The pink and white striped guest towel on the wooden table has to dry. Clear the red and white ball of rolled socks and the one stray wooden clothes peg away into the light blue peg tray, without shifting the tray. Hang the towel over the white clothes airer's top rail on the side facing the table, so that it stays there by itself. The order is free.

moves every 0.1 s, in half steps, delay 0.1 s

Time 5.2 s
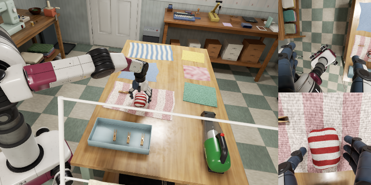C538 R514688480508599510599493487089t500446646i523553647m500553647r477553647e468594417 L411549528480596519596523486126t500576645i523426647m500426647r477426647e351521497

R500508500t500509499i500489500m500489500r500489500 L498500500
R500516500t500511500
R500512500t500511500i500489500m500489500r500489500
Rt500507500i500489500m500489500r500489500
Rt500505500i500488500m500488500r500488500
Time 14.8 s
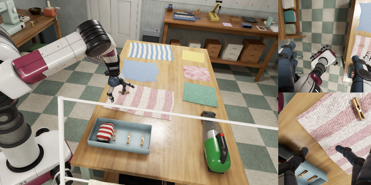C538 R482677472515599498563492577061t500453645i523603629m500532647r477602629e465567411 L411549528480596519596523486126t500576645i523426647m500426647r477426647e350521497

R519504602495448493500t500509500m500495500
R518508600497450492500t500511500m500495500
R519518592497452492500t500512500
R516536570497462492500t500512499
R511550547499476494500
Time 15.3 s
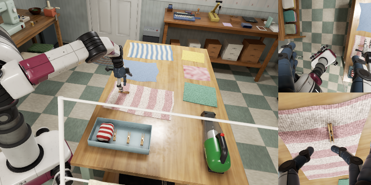C538 R487680498519598501522495597037t500467646i523603629m500522647r477602629e458583428 L411549528480596519596523486126t500576645i523426647m500426647r477426647e350521497

R505550523501488496500t500504499i500499501m500493498r500499501e488554518
R503542508t500503500i500500499m500499500r500501500
R502526500t500505500i500500499
Rt500502500i500501499
Rt500504499i500500501m500494498r500498501
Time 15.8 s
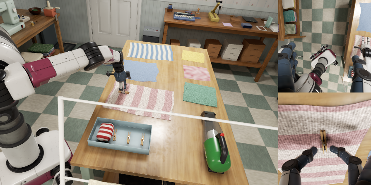C538 R488690503521598502514495599027t500475645i523602629m500520646r477603629e455596434 L411549528480596519596523486126t500576645i523426647m500426647r477426647e350521497

R502500500t500502500i500500501m500501500r500501499
hold
hold
R500504500
R502508500
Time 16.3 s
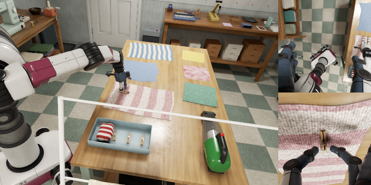C538 R488690503522598502514494599026t500477645i523602629m500520646r477601630e455596434 L411549528480596519596523486126t500576645i523426647m500426647r477426647e350521497

R502510502
R504510501502498500500
R504510499
R504510499502500500500
R500510502
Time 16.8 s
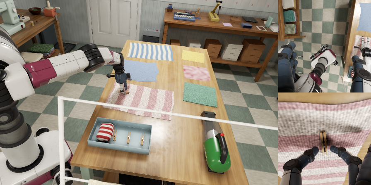C538 R489693503522598503513494599026t500477645i523602630m500521646r477602630e455598434 L411549528480596519596523486126t500576645i523426647m500426647r477426647e350521497

R500512500
R500512500
R500510500
R500500500
hold
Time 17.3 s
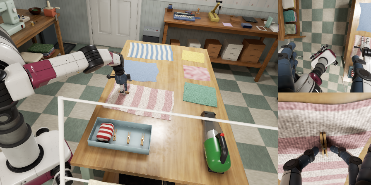C538 R489694503522598504513493599025t500478644i523602630m500521646r477602630e454600434 L411549528480596519596523486126t500576645i523426647m500426647r477426647e350521497

Rt500499501
hold
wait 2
Rt500505500m500495500r500501499
R500500500
Rt500505500m500495500
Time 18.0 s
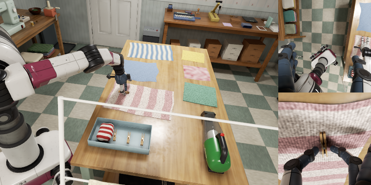C538 R489694503522598504513493599022t500479645i523602630m500519647r477601630e454600434 L411549528480596519596523486126t500576645i523426647m500426647r477426647e350521497

Rt500505500m500495500
Rt500505500m500495500
Rt500505500m500495500
Rt500505500m500495500
Rt500501500m500499500
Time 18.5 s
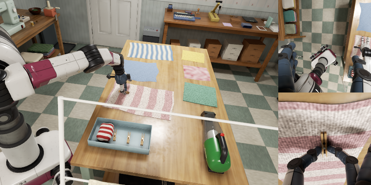C538 R489694503522598504513493599011t500485645i523602630m500513647r477601631e454599434 L411549528480596519596523486126t500576645i523426647m500426647r477426647e350521497

Rt500505498m500493497r500501499
Rt500508497i500496504m500488495r500497503
Ri500492506r500493505
Ri500493506r500492506
Ri500494505r500494505
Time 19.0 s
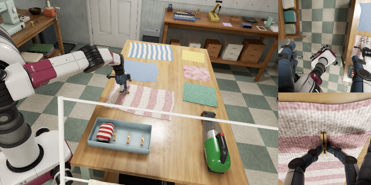C538 R489694503522598504513493599008t500486645i523599633m500511647r477598634e454599434 L411549528480596519596523486126t500576645i523426647m500426647r477426647e350521497

Ri500493505r500493504
Rr500493504
R500486500r500494504
R500456500i500495503r500493504
R501426494500502500500
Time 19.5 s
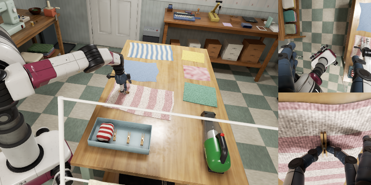C538 R489693503522598504513493599008t500486645i523589640m500511647r477587641e455598434 L411550528480596519596523486126t500576645i523426647m500426647r477426647e350521497

R501406480500510500500i500495503r500496502
R501416453500524502500r500497501
R502452419500540502500e529424445
R503484394500552502500i500498501r500497501e531438437
R504500386499558504500
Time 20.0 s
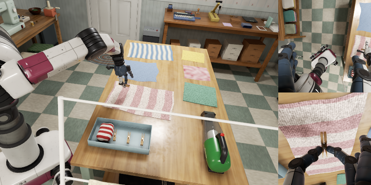C538 R489674490522597500534492594008t500486645i523584643m500511647r477580644e461574422 L411550528480596519596523486126t500576645i523426647m500426647r477426647e350521497

R504504384499558504500
R504508384498558502500
R504508384498558502500
R504508384498558502500e516470441
R504508384500558502500
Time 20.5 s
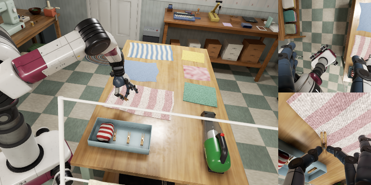C538 R490675462518598491574492567008t500486645i523583643m500511647r477579644e464565410 L411549528480596519596523486126t500576645i523426647m500426647r477426647e351521497

R506508384500558502500
R504506386498558502500
R504508388498556502500e511484438
R503508394498552502500
R505506406500546502500
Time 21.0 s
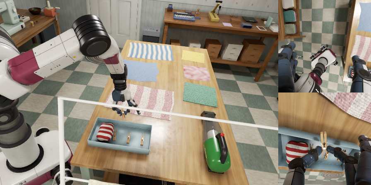C538 R491677432510598484598493520008t500486645i523583643m500511647r477579644e468558393 L411549528480596519596523486126t500576645i523426647m500426647r477426647e351521497

R503504425500538502500
R502502443498530502500
R501502462498520500500
R499502482
R499502494498502500500
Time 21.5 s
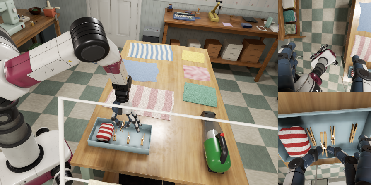C538 R491678413503598482599494487008t500486645i523583643m500511647r477579644e468555382 L411549528480596519596523486126t500576645i523426647m500426647r477426647e350521497

R500500500
hold
R500510500e508514497
R500534500e513526506
R502552498
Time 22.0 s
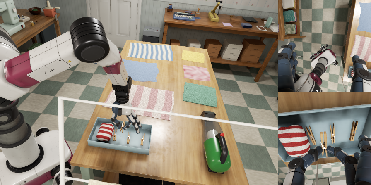C538 R491680412503598481599494486008t500486645i523583643m500511647r477579644e470558383 L411549528480596519596523486126t500576645i523426647m500426647r477426647e350521497

R502558498
R500550498
R498538498
R500526500
hold
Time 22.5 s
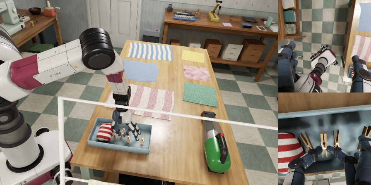C538 R491692412503598481599495486008t500486645i523583643m500511647r477579644e472565388 L411549528480596519596523486126t500576645i523426647m500426647r477426647e350521497

hold
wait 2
Rt500504499i500499500m500494498
Rt500501500i500499500m500499500
Rt500499500i500501500m500501500
Rt500497500i500501500m500503500
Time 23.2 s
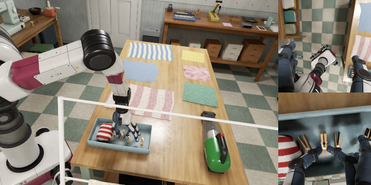C538 R491693412503598481599494486009t500486645i523582644m500512647r477579644e473566389 L411549528480596519596523486126t500576645i523426647m500426647r477426647e350521497

Rt500496499m500503499
Rm500503500
Rt500498500i500506496m500503500r500508496
Ri500513491r500516491
Ri500514490r500516490
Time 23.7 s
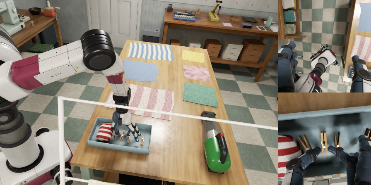C538 R491693412503598481599494486016t500482645i523584643m500516647r477580644e472566389 L411549528480596519596523486126t500576645i523426647m500426647r477426647e350521497

Ri500512491r500514490
Ri500509493r500510493
hold
Rr500504497
R500488500t500493500m500507500
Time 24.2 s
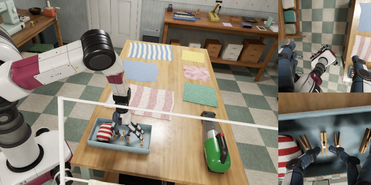C538 R491693412503598481599494486018t500481645i523601631m500517647r477601631e472566389 L411549528480596519596523486126t500576645i523426647m500426647r477426647e350521497

R500460500t500485500i500501499m500515500r500501499
R499432506t500483500m500517500e485454468
R497416523502500500500
R493428550504502501500
R487460581504502501500
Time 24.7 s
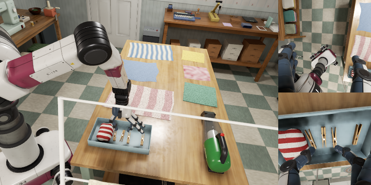C538 R491678415503598483599494486050t500466645i523602629m500534647r477602629e468555384 L411549528480596519596523486126t500576645i523426647m500426647r477426647e350521497

R484490601504502501500e496510553
R483504607506502501500e498522559
R483508607508504501500e495526565
R483510607508504501500e494530568
R483510607508502499500e491532566
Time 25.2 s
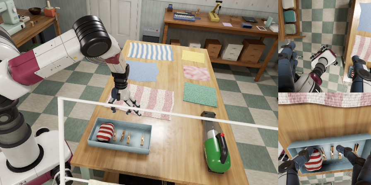C538 R487676440502599487599496484054t500464645i523602629m500535647r477603629e467559397 L411549528480596519596523486126t500576645i523426647m500426647r477426647e351521497

R483510607508502499500e487532564
R483510606508502499500e485536565
R483510607508502501500e483542563
R483508606508502501500e480542559
R485510603508502499500e478546558
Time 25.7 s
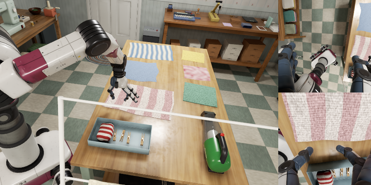C538 R481679472501600494598498481054t500464645i523602629m500535647r477603629e462571419 L411550528480596519596523486126t500576645i523426647m500426647r477426647e351521497

R486508597508502499500
R486510583506502499500
R490506570506502499500
R492504556506502499500
R495504535
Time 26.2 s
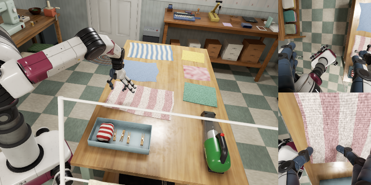C538 R478681493501600498598498479054t500464645i523602629m500535647r477603629e457581430 L411549528480596519596523486126t500576645i523426647m500426647r477426647e350521497

R498502516
hold
hold
hold
R500522498
R497546496
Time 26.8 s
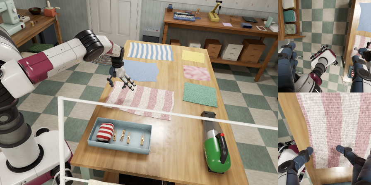C538 R477681498502600500598498479054t500464645i523602629m500535647r477603629e455585433 L411549528480596519596523486126t500576645i523426647m500426647r477426647e350521497

R495554497
R497548496
R497538496
R497528496
R498516498
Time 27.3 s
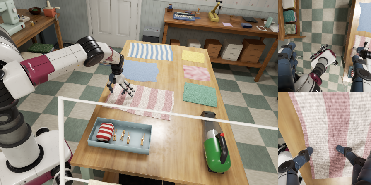C538 R477693497502600500598498479054t500464645i523602629m500535647r477603629e454592434 L411549528480596519596523486126t500576645i523426647m500426647r477426647e350521497

R500506500
Rt500499500
hold
Rt500504500m500496500
Rt500505500m500495500
R500504500
Rt500505500m500495500
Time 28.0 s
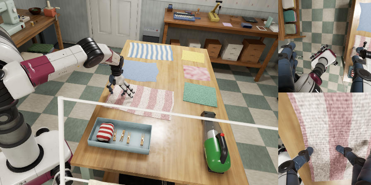C538 R476694497501600500598499479051t500465645i523602629m500534647r477603629e454593434 L411549528480596519596523486126t500576645i523426647m500426647r477426647e350521497

Rt500505500m500495500
Rt500505500m500495500
Rt500505500m500495500
Rt500505500m500495500
Rt500505500m500495500
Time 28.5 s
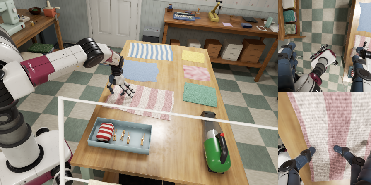C538 R477694497502600500598498478041t500469645i523602629m500528647r477603629e454593434 L411549528480596519596523486126t500576645i523426647m500426647r477426647e350521497

Rt500505500m500494500
R500504500t500505500m500494500
Rt500505500m500494500
Rt500505500m500494500
Rt500505500m500494500
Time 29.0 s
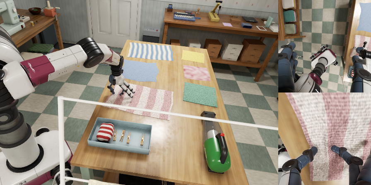C538 R477694497502600500598498478030t500475645i523602629m500523647r477603629e454593434 L411549528480596519596523486126t500576645i523426647m500426647r477426647e350521497

Rt500505500m500494500
Rt500505500m500494500
Rt500505500m500494499
Rt500505500m500493499
R500506500t500505500
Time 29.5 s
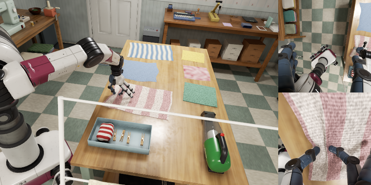C538 R477694497502600500598498478017t500481645i523602629m500516647r477603629e454593434 L411549528480596519596523486126t500576645i523426647m500426647r477426647e350521497

Rt500505500m500494500
Rt500505500
R500504500t500505500m500494500
Rt500505500m500498499
Rt500505500
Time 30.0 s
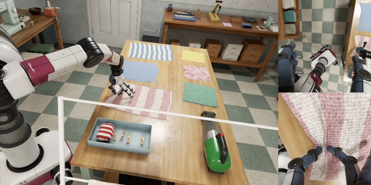C538 R477694497502600500598498478010t500486645i523602629m500513648r477603629e454593434 L411549528480596519596523486126t500576645i523426647m500426647r477426647e350521497

R498506500t500505500
Rt500505500
Rt500505500
R500504500t500508496i500498502m500484493r500498502
Rt500517491i500494505m500470485r500494505
Rt500524485m500460475
R500504500i500494505r500494505
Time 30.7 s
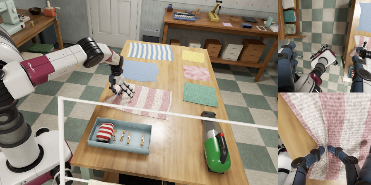C538 R477694497502600500598498478003t500492644i523599632m500513647r477599632e454593435 L411549528480596519596523486126t500576645i523426647m500426647r477426647e350521497

Ri500494505r500494505
Ri500493505r500494505
Ri500493505r500493505
Ri500494504
R500496500i500494504
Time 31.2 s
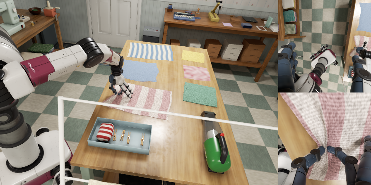C538 R477694497502600500598498478002t500492644i523591639m500512646r477592638e454593435 L411549528480596519596523486126t500576645i523426647m500426647r477426647e350521497

R500474500r500498501
R502448502r500498501
R503422504r500497501
R503408504i500500499r500496502
R503404504r500496502
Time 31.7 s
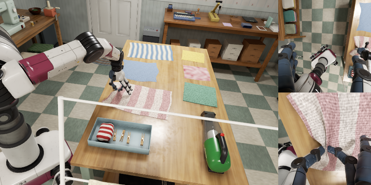C538 R477684498502600500598498478002t500492644i523585642m500512646r477587641e454585433 L411549528480596519596523486126t500576645i523426647m500426647r477426647e350521497

R503404504i500499500r500495503e499446482
R503402506i500496502
R505402505i500494503
R505402505r500499500
R503404506
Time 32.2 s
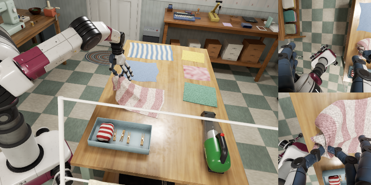C538 R478658499502600500598498478002t500492644i523581644m500512646r477581644e453569429 L411549528480596519596523486126t500576645i523426647m500426647r477426647e350521497

R503404506i500498501
R505406507r500498501e489474494
R503416506
R503428504
R503444504
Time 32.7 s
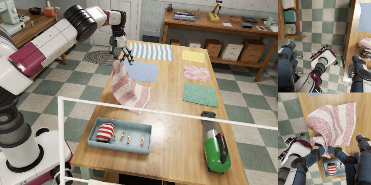C538 R479630500502600500598498478002t500492644i523578645m500512646r477579645e449559427 L411549528480596519596523486126t500576645i523426647m500426647r477426647e350521497

R503458504r500499500
R502478502
hold
R500500500
hold
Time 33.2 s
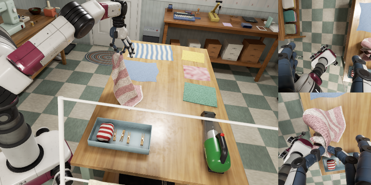C538 R479623501502600500598498478002t500492644i523578645m500512646r477577645e448558428 L411549528480596519596523486126t500576645i523426647m500426647r477426647e350521497

hold
hold
R498490500e490488501 L498492498e501488480
R498476498e477470507 L498476498e506472459
R498458498e469458510 L495458497e511458450
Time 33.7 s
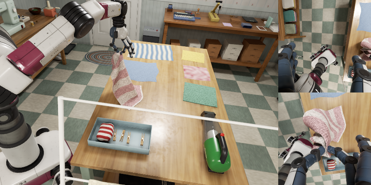C538 R479622501502600500598498478002t500492644i523578645m500512646r477577645e447557428 L411549528480596519596523486126t500576645i523426647m500426647r477426647e351520495

R500450498e471456512 L497450496e516454455
R500446500e473458512 L502446500e519458463
R502448502e479460511 L505448503e520462471
R502454502e485462508 L502454502e515462478
R500462500e489464508 L500460500e510460482
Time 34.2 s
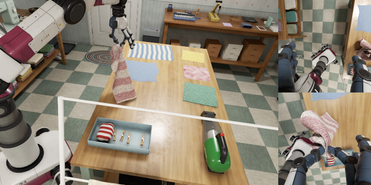C538 R479608501502600500598498478002t500492644i523578645m500512646r477577645e440546431 L411535528480596519596523486126t500576645i523426647m500426647r477426647e355509484

R500464500e491462505 L502462502e510462484
R500460502e491460505 L502460502e512462484
R502460502e491460505 L502460502e512462484
R500466500e491460507 L500466500e509460480
R500478500e491466505 L500478500e507466479
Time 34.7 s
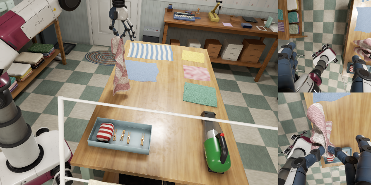C538 R479598501502600500598498478002t500492644i523578645m500512646r477577645e437535433 L411524528480596519596523486126t500576645i523426647m500426647r477426647e358498480

R500490500e493482505 Le508484483
hold
hold
hold
hold
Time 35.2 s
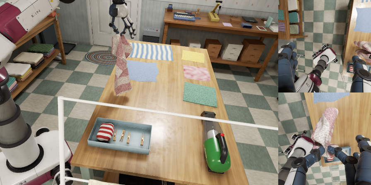C538 R479595501502600500598498478002t500492644i523578645m500512646r477577645e436531434 L411522528480596519596523486126t500576645i523426647m500426647r477426647e360494477

hold
hold
hold
hold
R507490477500508498500
